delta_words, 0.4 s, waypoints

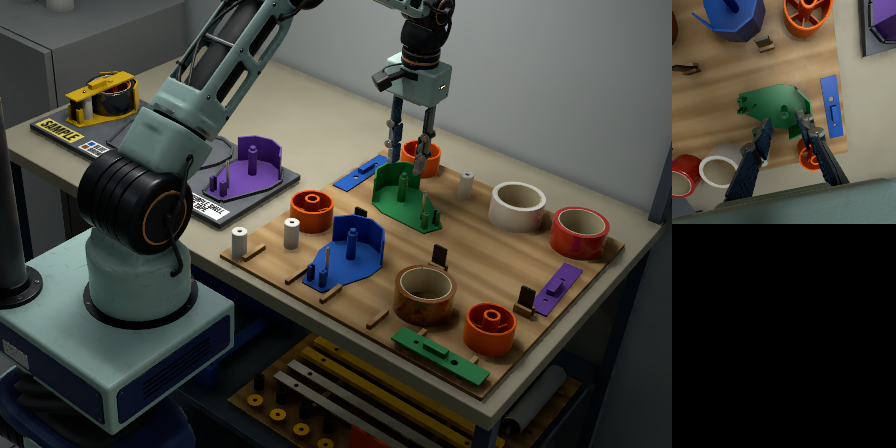R 182 848 1451, -1 100 0, -79 -1 61, 41. Base. Camera 954, 4 57 82, 100 -7 0

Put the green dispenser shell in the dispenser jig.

R down 47 tipaway 0 B500500500
